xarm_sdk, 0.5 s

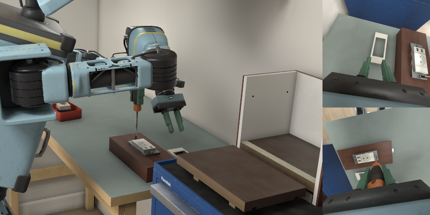R 408 59 205, 2 0 -100, -24 97 0, 33. L 561 77 85, 11 -63 -77, -98 -18 0, 30. Base. Camera -88 -1563 728, 32 90 -31, 95 -32 5
right.set_servo_cartesian([408.2, 59.0, 205.0, -179.8, 0.9, -165.8])
right.set_gripper_position(252)
left.set_servo_cartesian([560.9, 77.1, 85.3, -179.9, -39.8, -79.8])
left.set_gripper_position(230)
base.move(0.0, 0.0, 0.0)

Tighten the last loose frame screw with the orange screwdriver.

right.set_servo_cartesian([408.1, 61.3, 201.9, -180.0, 0.6, -233.5])
right.set_gripper_position(0)
left.set_servo_cartesian([561.1, 77.4, 85.7, -179.8, -39.8, -79.8])
base.move(-0.1, 0.0, 0.0)
